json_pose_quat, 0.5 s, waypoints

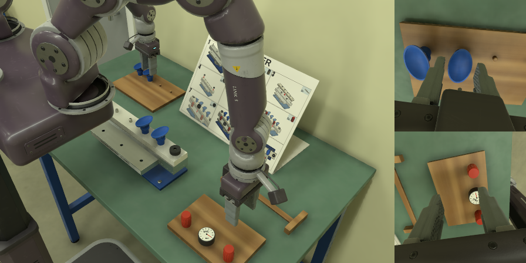R 211 -495 173, 0 0 -100, -100 0 0, 50. L 550 230 64, -1 0 -100, -10 -99 0, 43. Base. Camera -219 -786 838, 54 53 -65, 70 -71 0
{"right": {"position": [0.211, -0.495, 0.173], "rotation": [0.001, -0.708, 0.706, 0.000], "gripper": 0.050}, "left": {"position": [0.550, 0.230, 0.064], "rotation": [0.000, -0.999, 0.051, 0.004], "gripper": 0.043}, "base": [0.000, 0.000, 0.000]}

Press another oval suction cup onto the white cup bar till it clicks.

{"left": {"position": [0.550, 0.230, 0.040], "rotation": [0.000, -0.999, 0.051, 0.002]}}
